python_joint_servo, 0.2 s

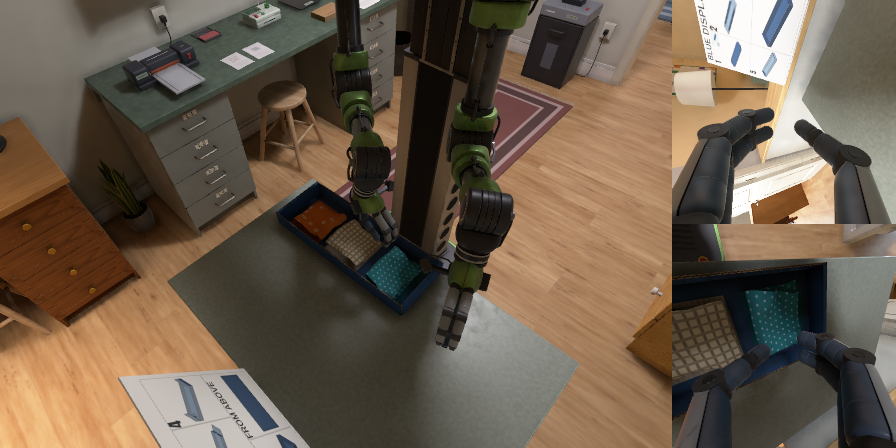R joints -53 16 85 -8 -111 -40, 373 230 128, -1 45 -89, -1 89 45, 30, tips 0 -24 146, 12 23 146, -12 23 146. L joints 37 0 116 5 -91 -12, 532 536 259, 83 37 -42, -38 -17 -91, 22, tips 0 20 146, 12 -19 147, -12 -19 147. Torso joints 758. Base. Camera 848 657 950, -39 -51 -77, -74 67 -7
right.servo_j([-0.926, 0.287, 1.480, -0.133, -1.932, -0.690])
right.gripper.move(0.030)
right.move_thumb(0.000, -0.024, 0.146)
right.move_index(0.012, 0.023, 0.146)
right.move_middle(-0.012, 0.023, 0.146)
left.servo_j([0.643, 0.007, 2.025, 0.082, -1.587, -0.207])
left.gripper.move(0.022)
left.move_thumb(0.000, 0.020, 0.146)
left.move_index(0.012, -0.019, 0.147)
left.move_middle(-0.012, -0.019, 0.147)
torso.move(0.758)
base.move(0.000, 0.000, 0.000)

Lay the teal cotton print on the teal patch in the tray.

right.servo_j([-0.885, 0.236, 1.580, -0.097, -1.929, -0.670])
right.gripper.move(0.058)
right.move_thumb(0.000, -0.041, 0.146)
right.move_index(0.012, 0.040, 0.146)
right.move_middle(-0.012, 0.040, 0.146)
left.servo_j([0.651, 0.009, 2.028, 0.086, -1.592, -0.215])
left.gripper.move(0.048)
left.move_thumb(0.000, 0.036, 0.146)
left.move_index(0.012, -0.035, 0.147)
left.move_middle(-0.012, -0.035, 0.147)
